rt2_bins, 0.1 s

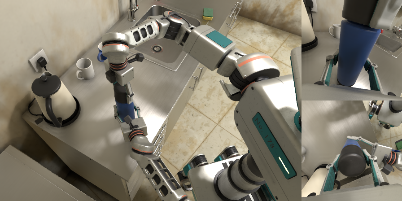R 529 -383 216, -1 2 -100, -48 88 2, 72. L 528 -395 96, 7 -96 -27, -100 -7 1, 73. Camera 581 158 990, -17 -52 -84, -96 27 2

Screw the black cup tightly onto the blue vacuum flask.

0 128 128 128 128 128 122 145 128 128 128 128 128 128 146
